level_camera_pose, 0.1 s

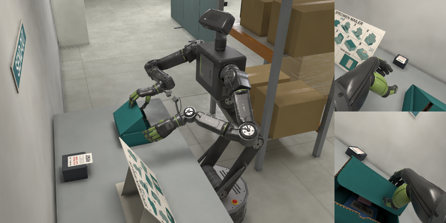R -182 967 1609, -50 85 -15, -81 -52 -26, 45, tips 15 18 124, 21 77 125, 4 77 125, -13 75 122, -27 76 109. L -105 955 1357, -79 52 32, 44 12 89, 42, tips 15 -19 124, 21 -75 126, 4 -75 125, -12 -75 122, -27 -77 109. Base. Camera 1119, -1 53 85, 100 1 0
R455742652450585485419448474045t500500500i500500500m500500500r500500500l500500500 L474739589421552532544512589042t500500500i500500500m500500500r500500500l500500500 B500500500

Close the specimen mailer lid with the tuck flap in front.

R457747653450585484419447474030t500502500i500498500m500499500 L474739589422553532544511589042m500501500
